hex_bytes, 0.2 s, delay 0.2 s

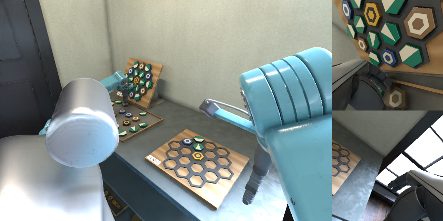R 190 254 222, 0 100 0, 83 0 56, 96, tips 15 -12 123, 21 106 124, 4 106 125. L -265 510 1101, 1 100 0, 20 0 -98, 49, tips 15 -15 124, 21 -79 125, 4 -79 125. Base. Camera 550, 1 46 89, 100 -3 0

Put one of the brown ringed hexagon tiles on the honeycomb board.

8008008008008008000008008008008008008008008008007FE80081D8067E481C79480C80C8008007F1800800800800800800800
